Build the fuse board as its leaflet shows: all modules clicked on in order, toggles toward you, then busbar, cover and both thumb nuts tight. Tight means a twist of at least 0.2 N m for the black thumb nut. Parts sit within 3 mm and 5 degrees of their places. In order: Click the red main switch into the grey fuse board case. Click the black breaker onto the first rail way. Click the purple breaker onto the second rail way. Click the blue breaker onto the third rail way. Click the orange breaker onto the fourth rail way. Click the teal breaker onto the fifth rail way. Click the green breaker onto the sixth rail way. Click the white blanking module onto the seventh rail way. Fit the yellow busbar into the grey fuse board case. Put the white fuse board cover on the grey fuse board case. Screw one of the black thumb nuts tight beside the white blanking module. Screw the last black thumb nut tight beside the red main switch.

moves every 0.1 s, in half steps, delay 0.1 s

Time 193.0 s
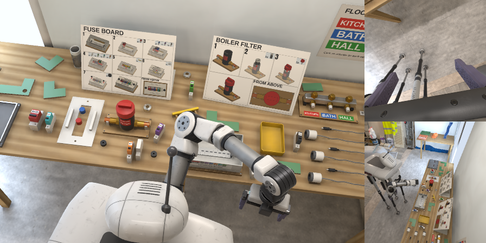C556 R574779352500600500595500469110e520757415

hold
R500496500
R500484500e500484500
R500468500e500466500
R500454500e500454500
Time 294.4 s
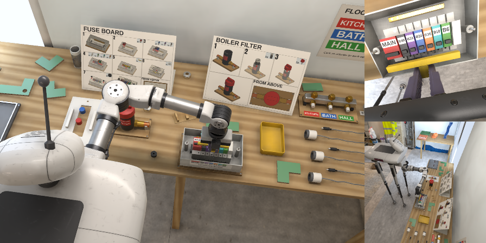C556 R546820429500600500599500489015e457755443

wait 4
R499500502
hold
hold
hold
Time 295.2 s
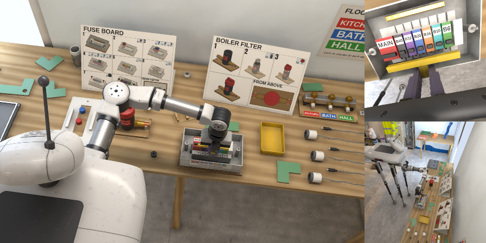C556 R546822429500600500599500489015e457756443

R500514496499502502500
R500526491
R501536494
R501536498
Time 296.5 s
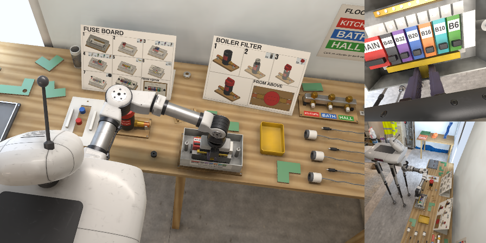C556 R546832427500600500599500488015e458761443

R497498501
hold
R499502502
R500506500
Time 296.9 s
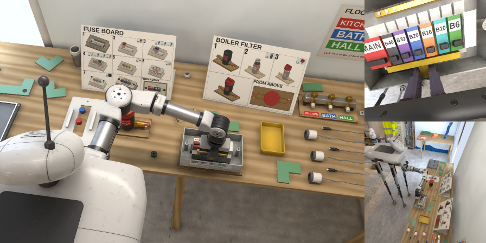C556 R546832428499600500599501488015e458761443

R500508500
R500508500
R498506499500500500500
hold
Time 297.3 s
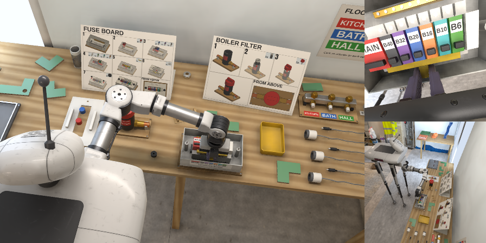C556 R546834428499600500599501488015e458761443

hold
R501504498
R501508498
R499512497
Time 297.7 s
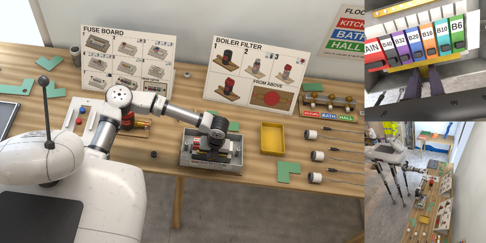C556 R546834428500600500599500488015e458762443

R498510499
R498508499
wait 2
R499508497497502501519
hold
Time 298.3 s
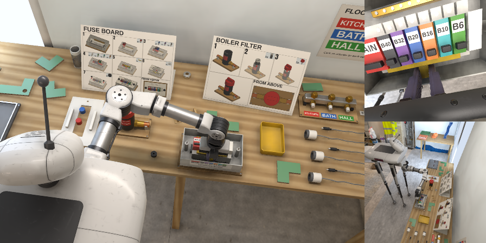C556 R546835428500600501599500488015e458762443

hold
R500506500500500500500
hold
hold
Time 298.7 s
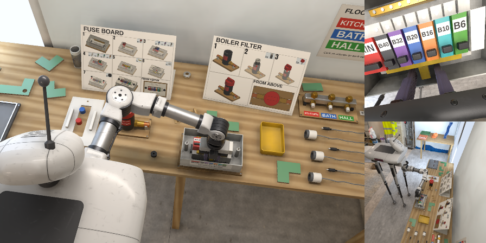C556 R546836428499600500599501488034e458763443

R500488500
R500468500
R497440501
R494416504
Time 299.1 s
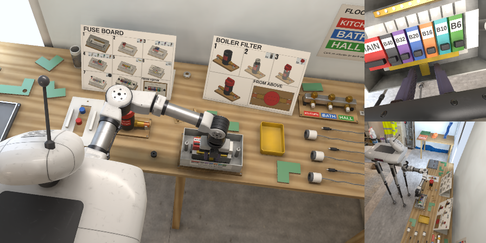C556 R546832428499600500599501488034e458761443

R472414509500500500506
R441432515
R413458518
R398480518
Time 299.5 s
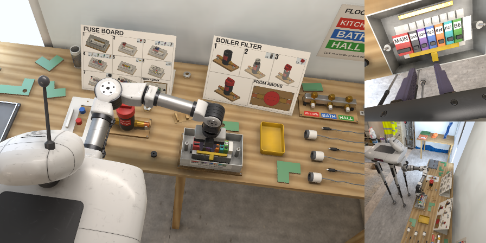C556 R538816430500600501599500488039e451753444

R392494517
R390502521
R392502522
R392502522
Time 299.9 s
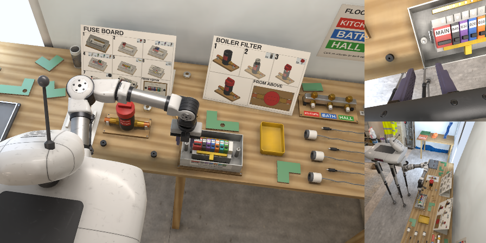C556 R515815434500600501599500488040e428750444

R390502521
R390500521
R394500522
R396500521
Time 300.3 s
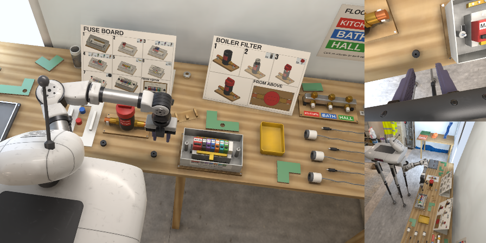C556 R492815438500600501599500488040e405751438

R394500521
R394498522
R391498523
R389500523
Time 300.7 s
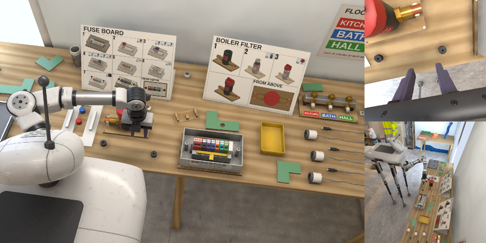C556 R471815443500600500599500488040e384752427

R388500520
R391500519
R393500520
R395498523499498502500
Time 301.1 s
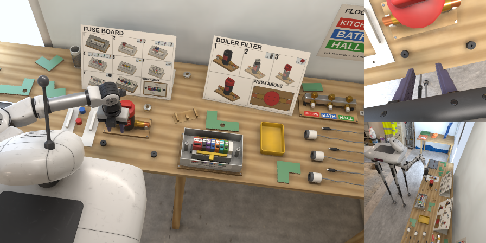C556 R448815447500600500599500488040e367754411

R397498530
R401498539
R410500554500500500500
R425502569
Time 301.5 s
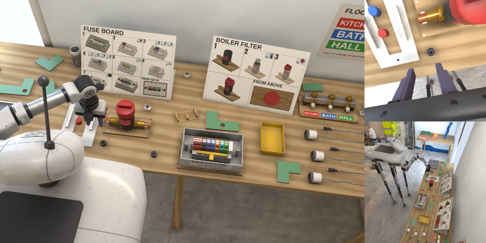C556 R427814454500600500599500489040e358756397

R450504587
R483502602
R505520592
R510554561
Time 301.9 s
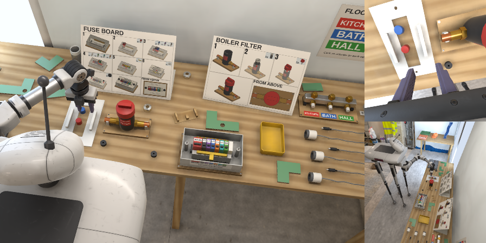C556 R418815473500600500599500488040e360758401

R506572531
R503562512
R503544503
R502532501
